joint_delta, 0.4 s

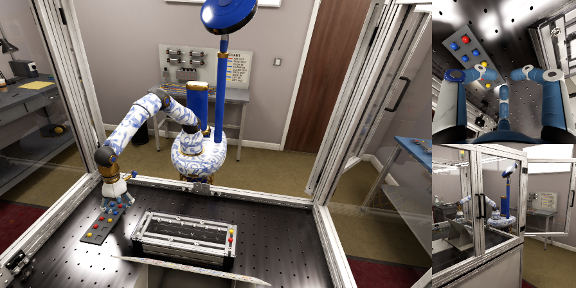R joints 23 42 2 75 -1 63 -48, 577 -203 976, 0 0 -100, 89 46 0, 27, tips 0 -22 133, 18 11 133, -18 11 132. Torso joints 554. Base. Camera 1169 209 1682, -85 -5 -52, -9 100 5

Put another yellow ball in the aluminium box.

R553564486470505463442499t500500500i500500500m500500500 B500500500
